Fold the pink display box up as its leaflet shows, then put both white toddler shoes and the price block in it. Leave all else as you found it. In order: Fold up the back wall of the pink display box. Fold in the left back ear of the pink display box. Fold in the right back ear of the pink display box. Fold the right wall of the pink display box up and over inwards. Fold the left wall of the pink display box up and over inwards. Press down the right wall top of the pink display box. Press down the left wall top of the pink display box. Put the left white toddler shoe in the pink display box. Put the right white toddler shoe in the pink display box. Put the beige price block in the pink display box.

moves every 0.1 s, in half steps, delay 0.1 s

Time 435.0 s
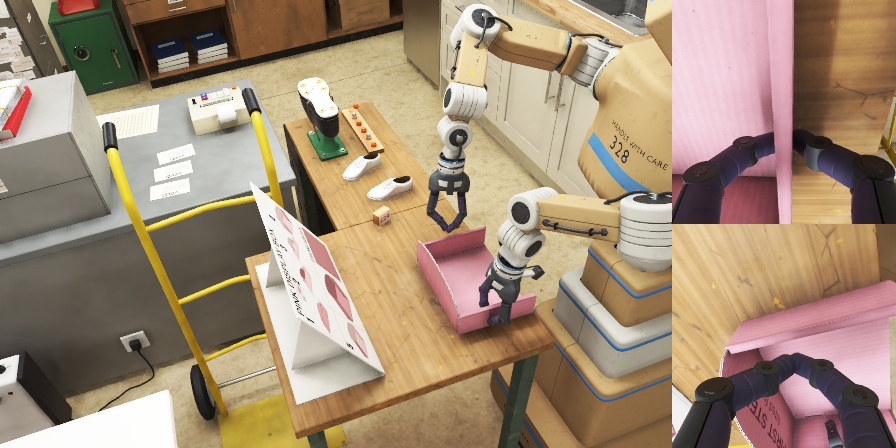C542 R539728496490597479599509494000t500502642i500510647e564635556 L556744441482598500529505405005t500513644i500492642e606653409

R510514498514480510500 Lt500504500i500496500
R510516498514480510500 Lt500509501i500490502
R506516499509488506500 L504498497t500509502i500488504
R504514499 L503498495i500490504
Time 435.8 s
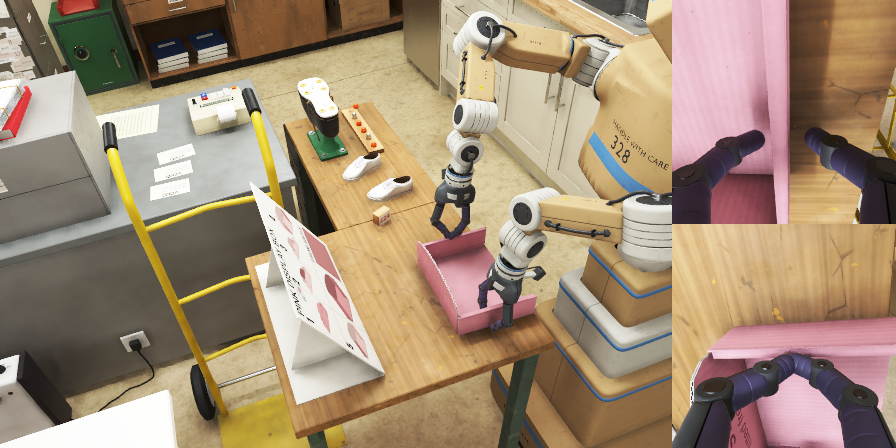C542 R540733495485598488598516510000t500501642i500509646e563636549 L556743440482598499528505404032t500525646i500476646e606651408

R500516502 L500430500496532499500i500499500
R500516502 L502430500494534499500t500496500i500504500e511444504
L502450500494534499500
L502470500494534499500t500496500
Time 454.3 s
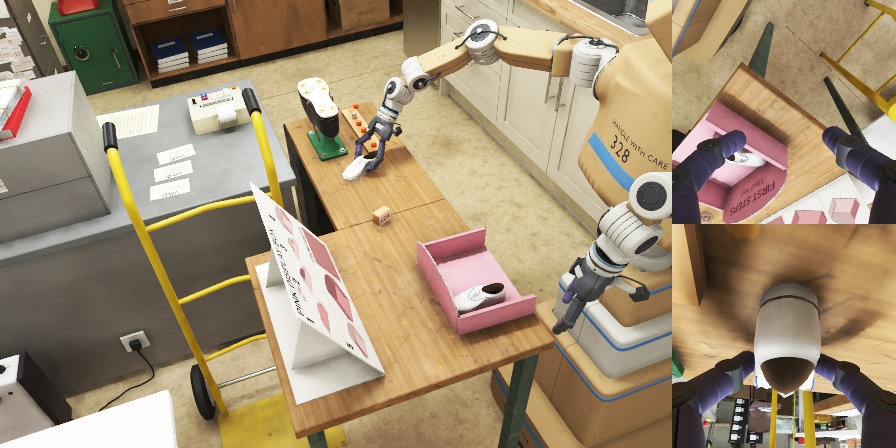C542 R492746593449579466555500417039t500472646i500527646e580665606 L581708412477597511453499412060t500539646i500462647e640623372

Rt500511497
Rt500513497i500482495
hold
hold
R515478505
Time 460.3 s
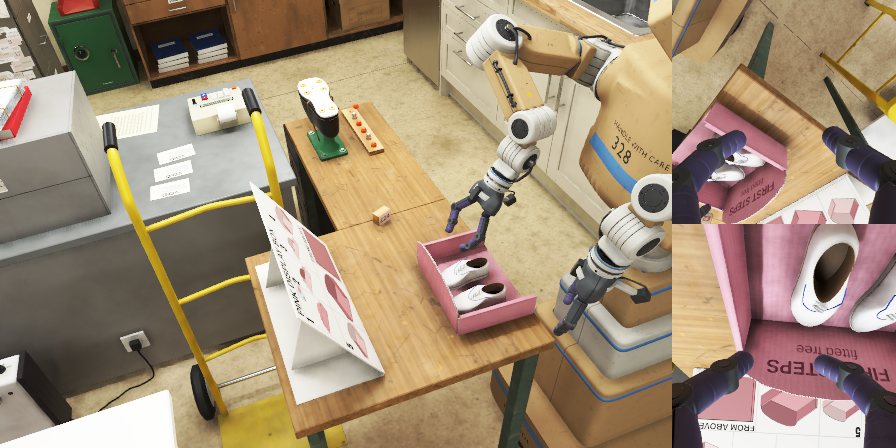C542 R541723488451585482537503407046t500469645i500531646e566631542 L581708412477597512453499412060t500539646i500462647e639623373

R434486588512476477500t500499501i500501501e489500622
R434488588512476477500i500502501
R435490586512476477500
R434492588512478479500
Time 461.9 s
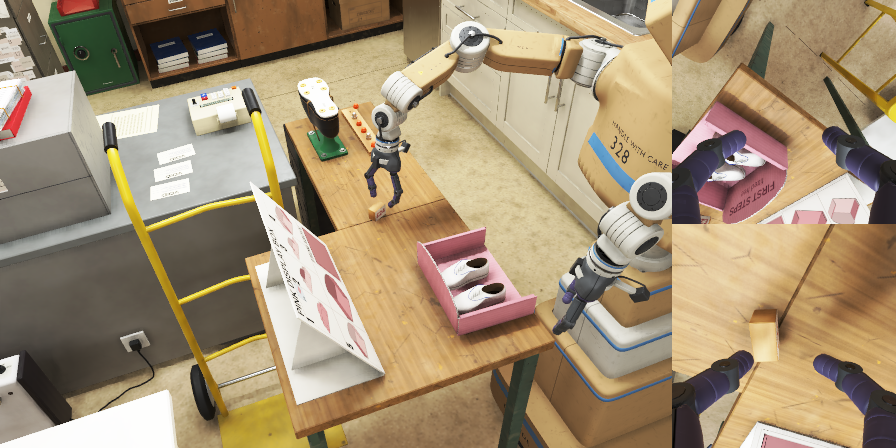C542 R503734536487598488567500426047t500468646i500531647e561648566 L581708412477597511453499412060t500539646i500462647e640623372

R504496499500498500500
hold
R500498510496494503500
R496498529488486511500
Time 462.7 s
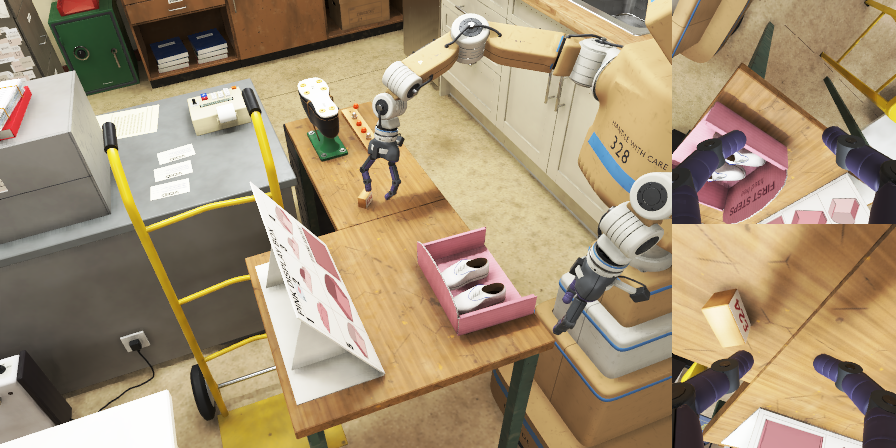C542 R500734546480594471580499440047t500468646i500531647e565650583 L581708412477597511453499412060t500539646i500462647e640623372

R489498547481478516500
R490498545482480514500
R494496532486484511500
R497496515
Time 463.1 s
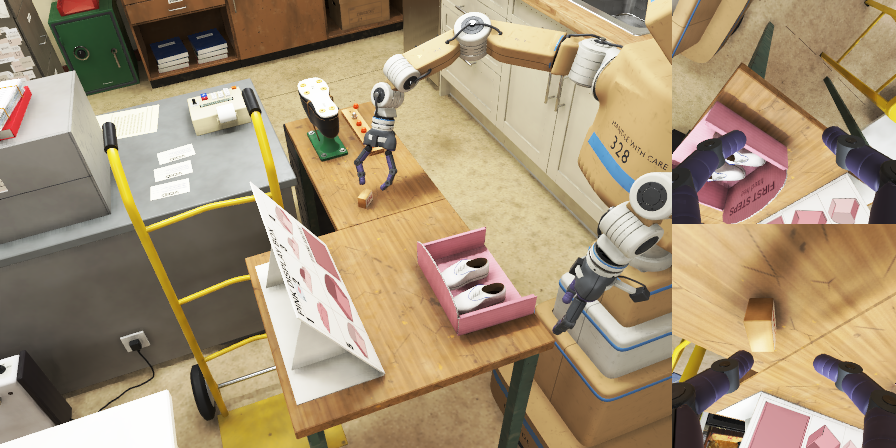C542 R498734554477587457588500452047t500468646i500531647e569654592 L581708412477597511453499412060t500539646i500462647e640623372

hold
hold
hold
hold
hold
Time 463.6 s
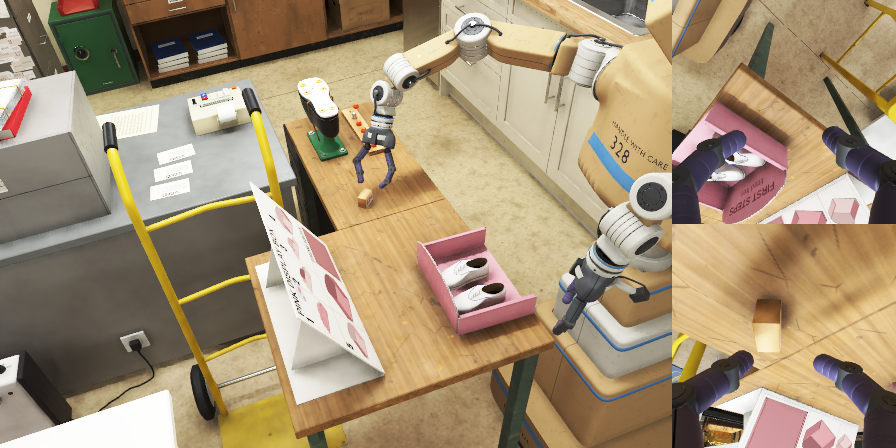C542 R497734555476587456588500453047t500468646i500531647e569654592 L581708412477597511453499412060t500539646i500462647e640623372

R506496497
hold
R506494497
hold
hold
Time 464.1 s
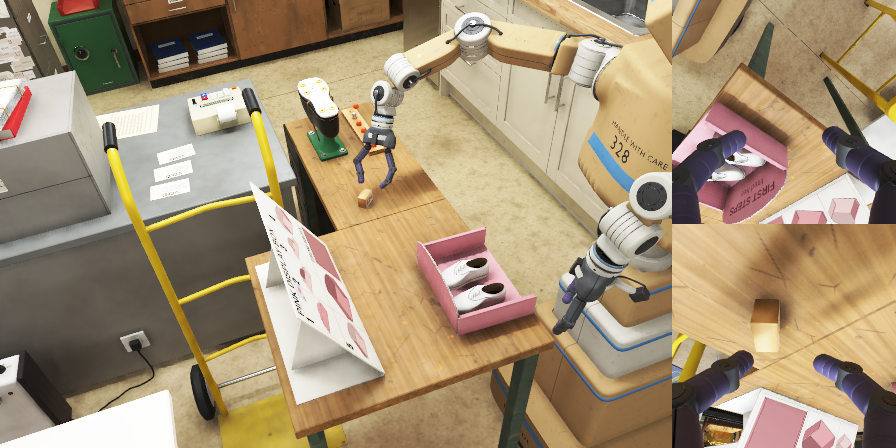C542 R498733554476587456588500453047t500468646i500531647e569654592 L581708412477597511453499412060t500539646i500462647e640623372

R490506512
R478520521500498500500
R477536508
R484544489t500507500i500494500
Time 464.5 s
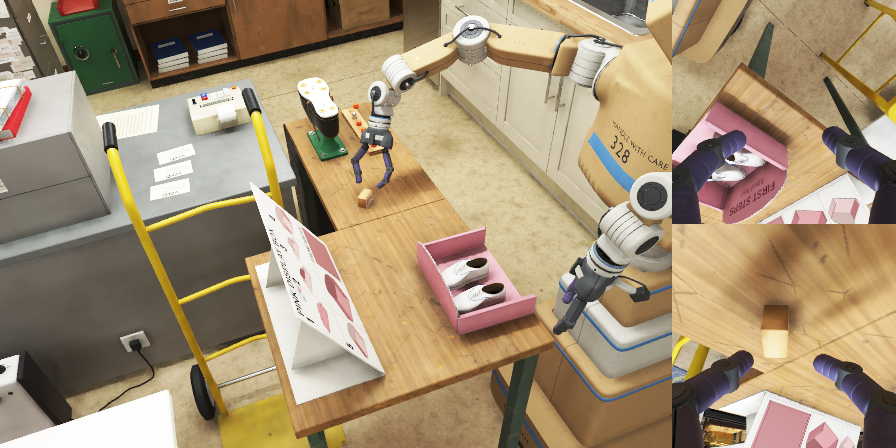C542 R494738557477587455589499454047t500468646i500531647e566658587 L581708412477597511453499412060t500539646i500462647e640623372

R490540482t500513500i500488500
R497528482t500513500i500488500
R500512490i500488500
R501502496t500505498i500494498
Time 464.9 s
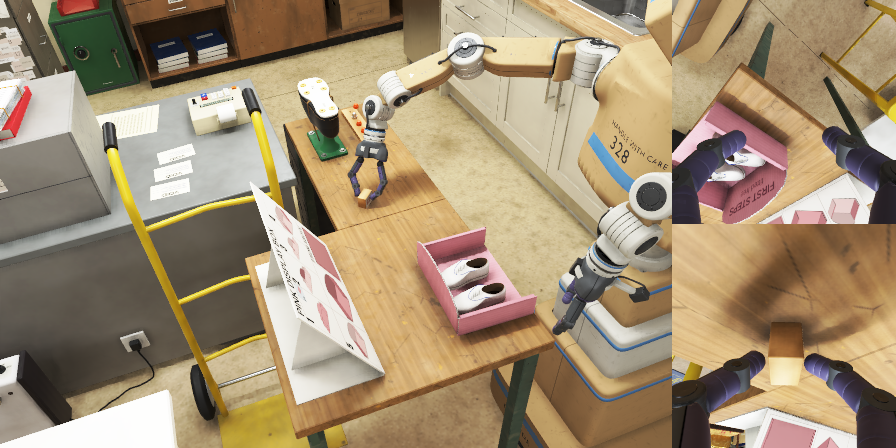C542 R492745554477587456589500454024t500480647i500521647e564663582 L581708412477597511453499412060t500539646i500462647e640623372

Rt500509496i500488495
Rt500514494i500482492
Ri500482493
Ri500482493
hold
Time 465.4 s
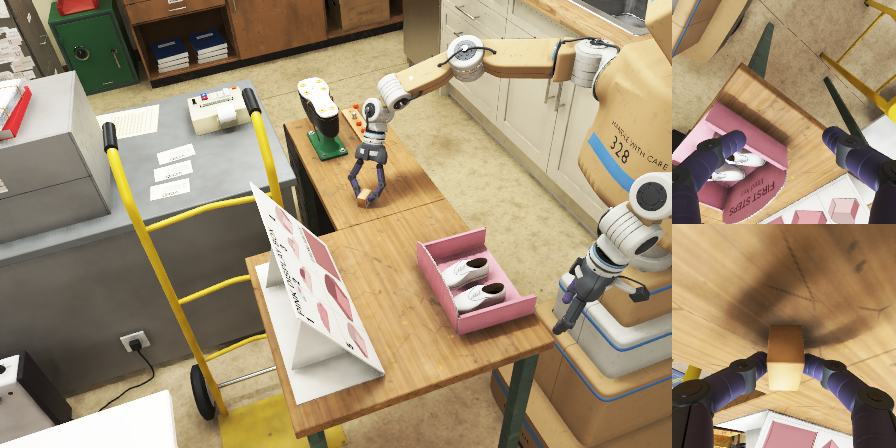C542 R491745554477587456589500453020t500482645i500519646e564663582 L581708412477597511453499412060t500539646i500462647e640623372

hold
R507476497500498500500
R509454494
R511432492500496500500
R516420489500494500500
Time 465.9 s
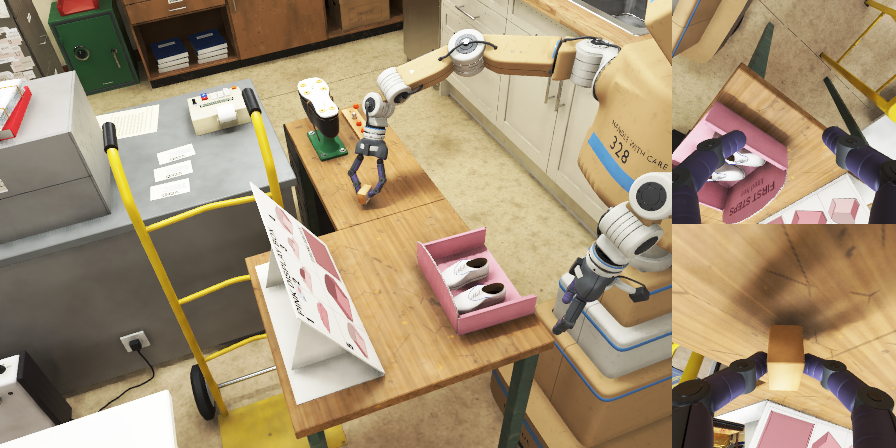C542 R492737553477587455589500455020t500482645i500519646e565658584 L581708412477597511453499412060t500539646i500462647e640623372

R534420473500486500500
R552432455500480500500
R570458442500474498500
R581478433500472498500
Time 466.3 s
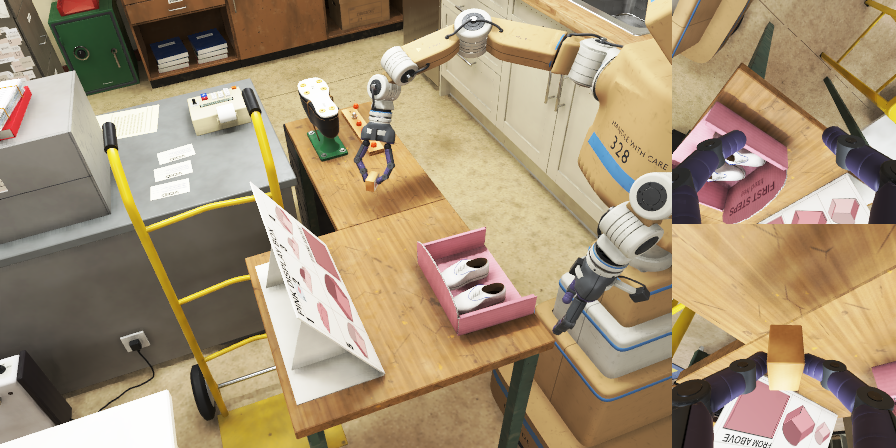C542 R502724545483586453594501467020t500482645i500519646e569648590 L581708412477597511453499412060t500539646i500462647e640623372

R582490429500470498500
R584494427500470498500
R584494427500470498500
R582492429500470498500
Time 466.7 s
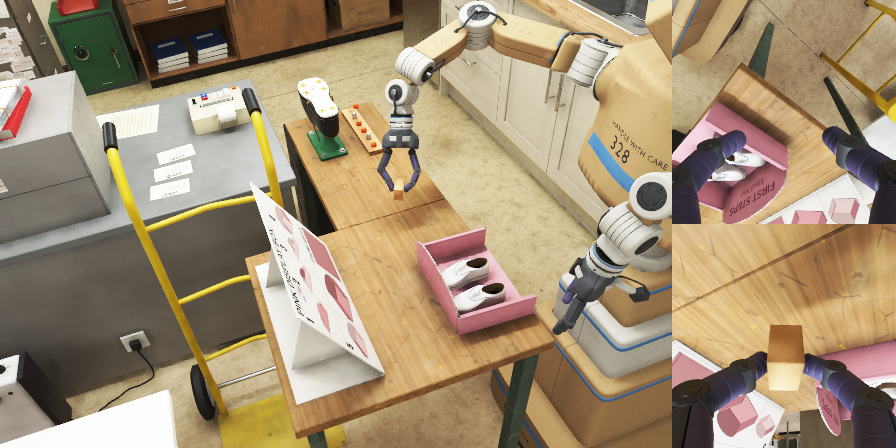C542 R519723530493587451599500487020t500482645i500519646e571647593 L581708412477597511453499412060t500539646i500462647e640623372

R584492429500468500500
R582494429500470500500
R582494429500470498500
R582494429500472498500
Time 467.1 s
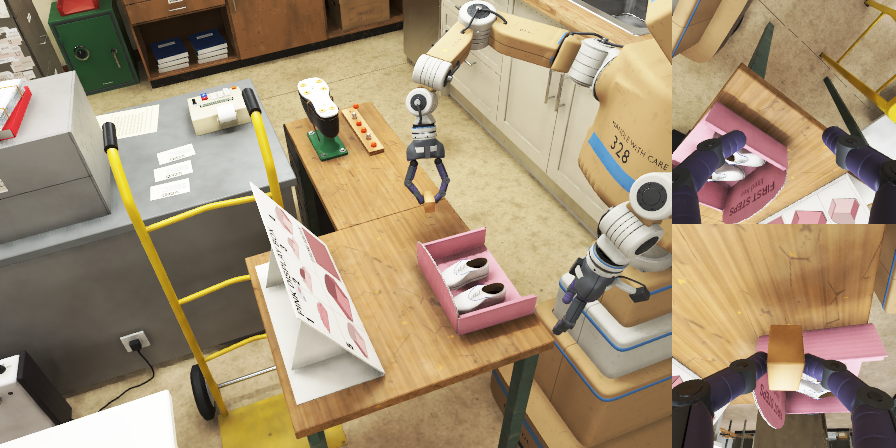C542 R536722514504587451600500509020t500482645i500519646e569646590 L581708412477597511453499412060t500539646i500462647e640623372

R580498431498478498500
R582502431498482498500e485494464
R583508433500484500500e482498459
R578518438500488500500e481508453
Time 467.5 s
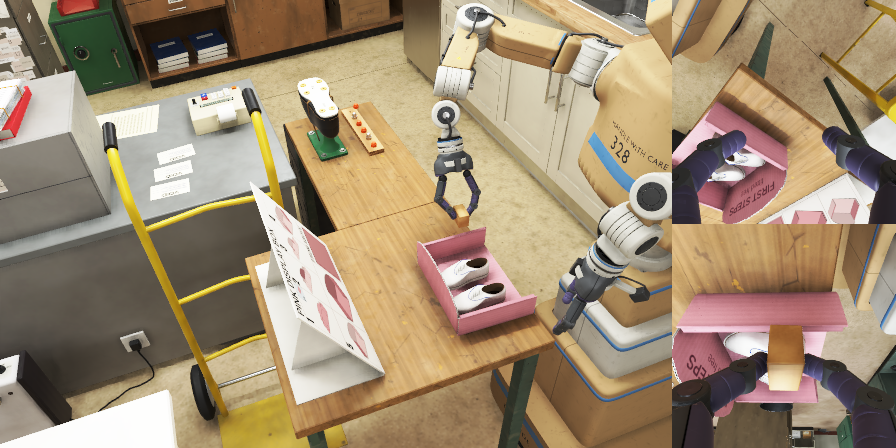C542 R553723500511587452597500523020t500482645i500519646e566645583 L581708412477597511453499412060t500539646i500462647e640623372

R558546452500492498500
R536568466
R517574482498498500500
R507564495
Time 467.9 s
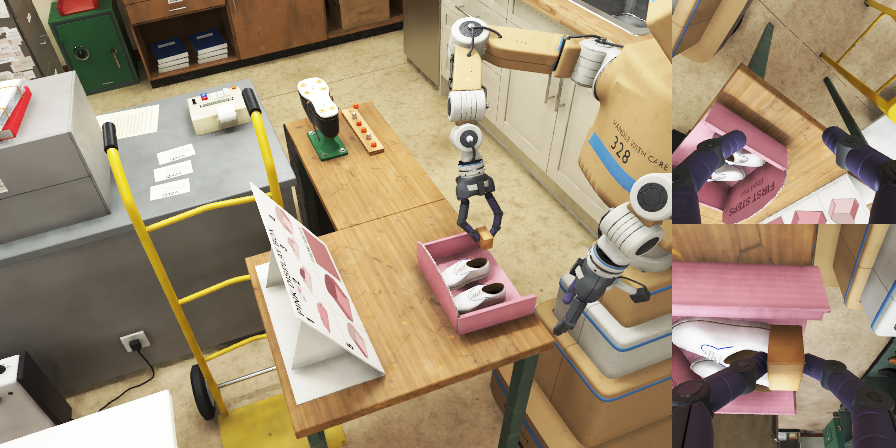C542 R562736492514587452596499527020t500482645i500519646e562652575 L581708412477597511453499412060t500539646i500462647e640623372

R502550500
R500534502t500509497i500486495
R502514502t500503499i500495499
R502504502t500499500i500501500
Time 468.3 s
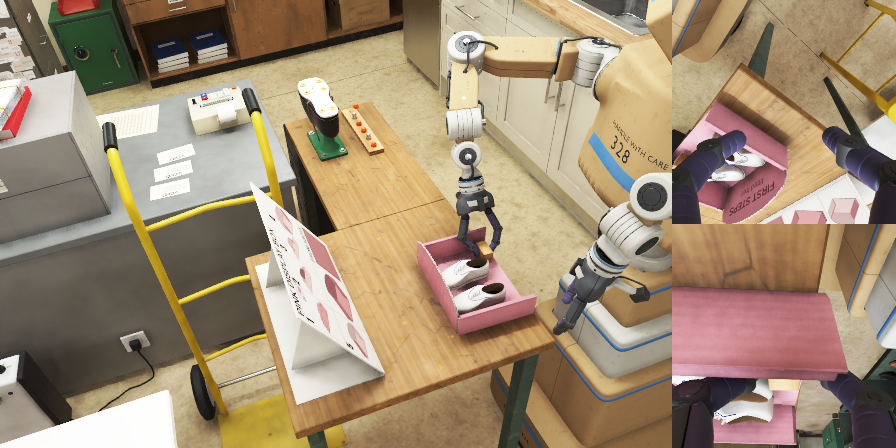C542 R562744491514587452596500527021t500482646i500519646e561657574 L581708412477597511453499412060t500539646i500462647e640623372

Rt500497500i500503500
Rt500495500i500505500
Rt500492500i500507500
Rt500494500i500505500
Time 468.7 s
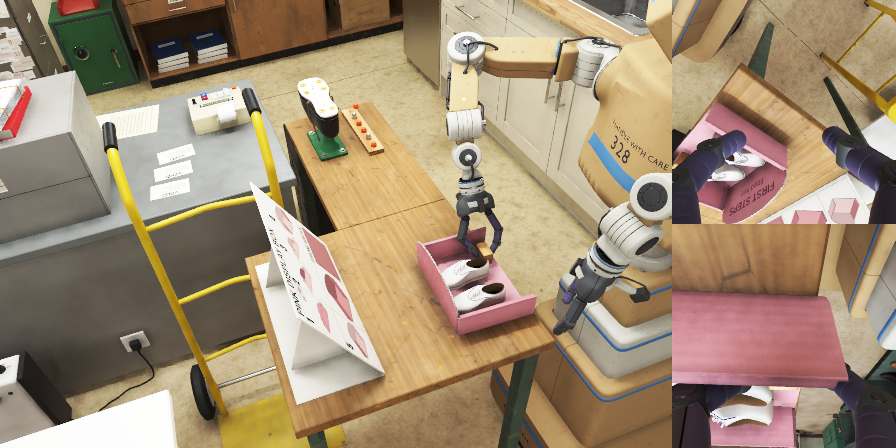C542 R562745492514587452596500527031t500476646i500524646e561658574 L581708412477597511453499412060t500539646i500462647e640623372

hold
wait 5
R500498502
hold
hold
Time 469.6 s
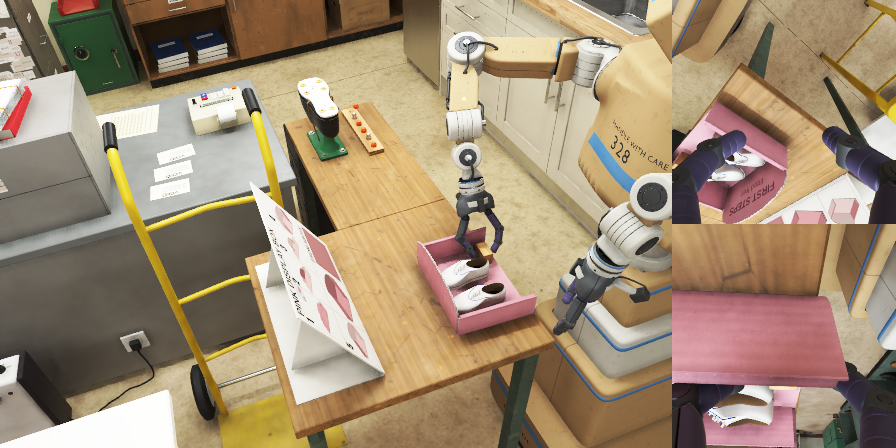C542 R562745492514587452596500527037t500473646i500527646e561658574 L581708412477597511453499412060t500539646i500462647e640623372

hold
R502470500
R502440500
R502418502e507448507
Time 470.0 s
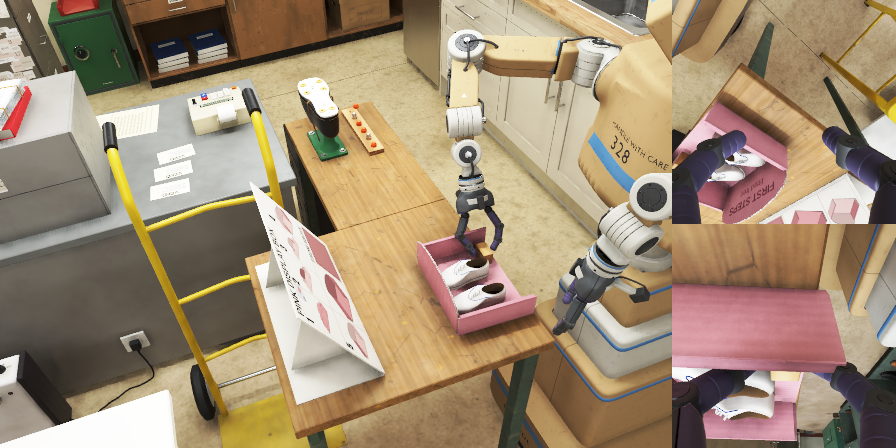C542 R561739492513587452596500527037t500473646i500527646e562654575 L581708412477597511453499412060t500539646i500462647e640623372

R505404505500502500500e512438512
R512404518501510496500
R521410537503520493500
R529430554502530491500
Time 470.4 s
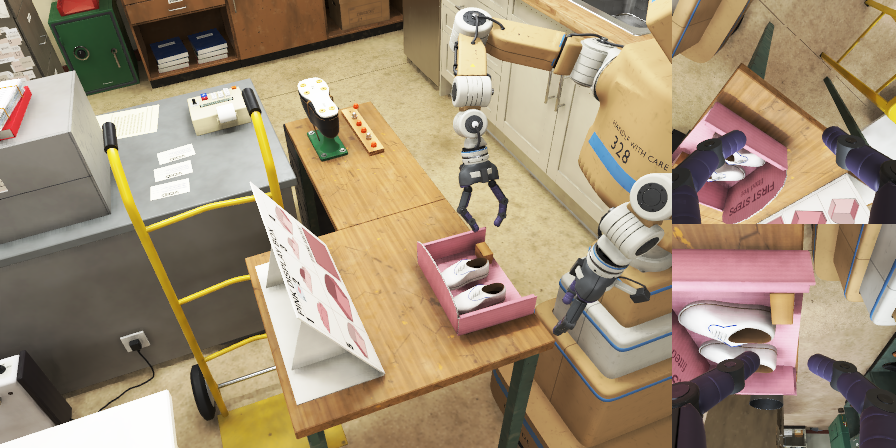C542 R563719495511587451598498519037t500473646i500527646e566643582 L581708412477597512453499412060t500539646i500462647e640623372

R533448563502534491500
R535454565502536489500
R535456563502536489500
R531462555502532491500
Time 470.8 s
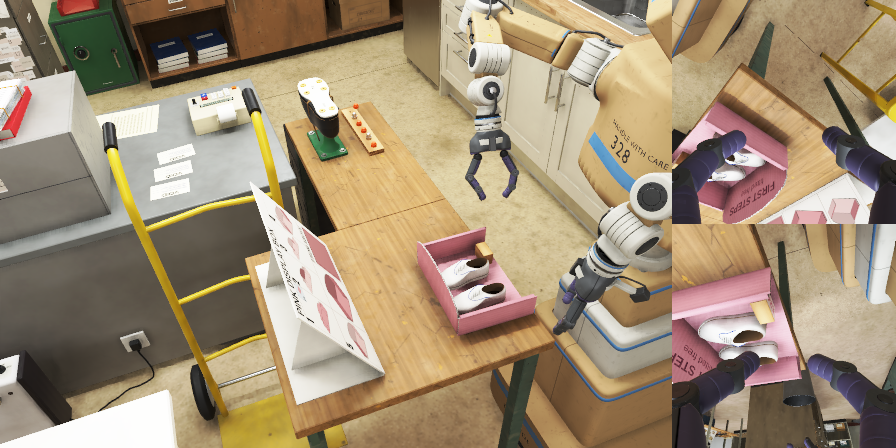C542 R570709509503586450599492493037t500473646i500527646e576640598 L581708412477597511453499412060t500539646i500462647e640623372

R527470544502524491500
R517482525503514495500
hold
hold
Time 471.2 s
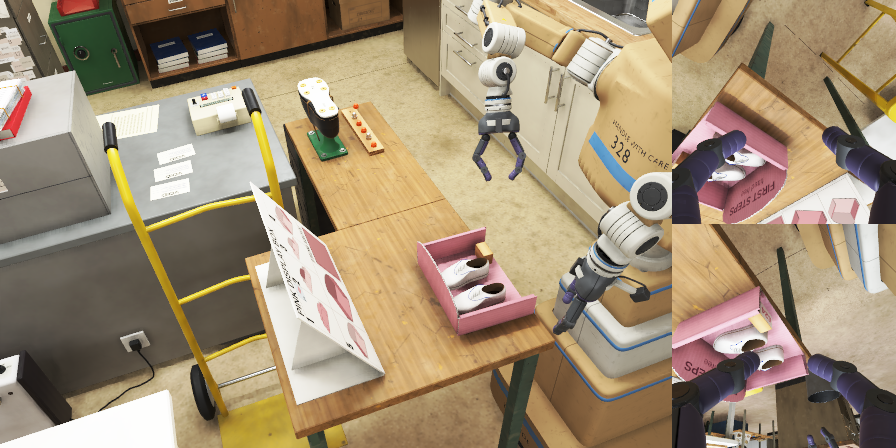C542 R573705515500587451598489481037t500473646i500527646e581640603 L581708412477597511453499412060t500539646i500462647e639623372

hold
hold
hold
hold
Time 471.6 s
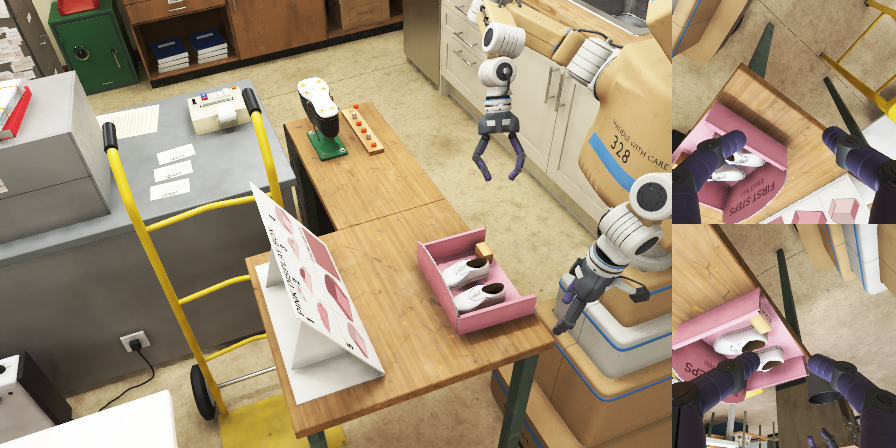C542 R573706515500587451598489482037t500473646i500527646e580640603 L581708412477597511453499412060t500539646i500462647e639623372

hold
hold
hold
hold
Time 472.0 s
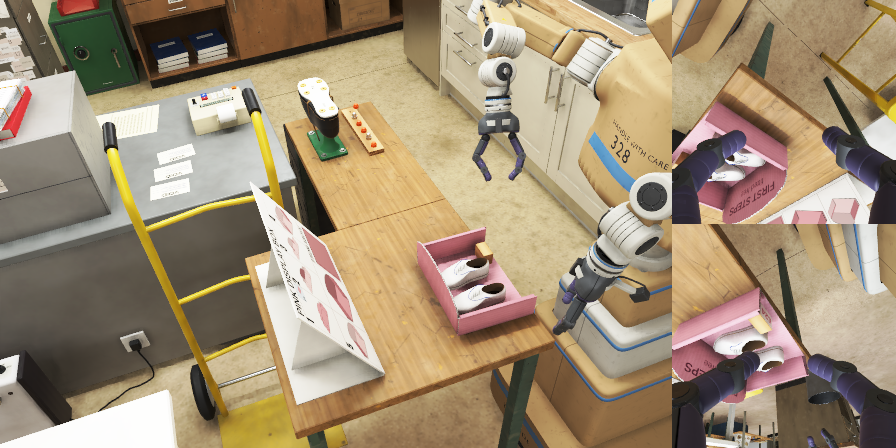C542 R573706515500587451598489482037t500473646i500527646e580640603 L581708412477597511453499412060t500539646i500462647e639623372

hold
hold
hold
hold
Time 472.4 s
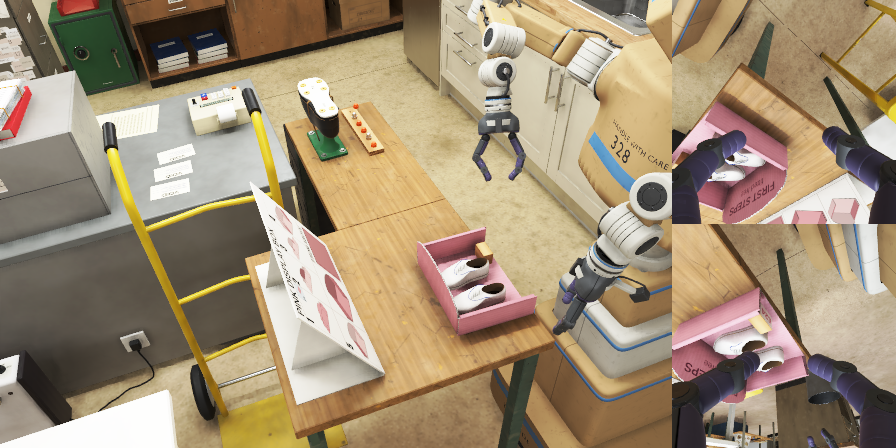C542 R573706515500587451598489482037t500473646i500527646e580640603 L581708412477597511453499412060t500539646i500462647e639623372

done
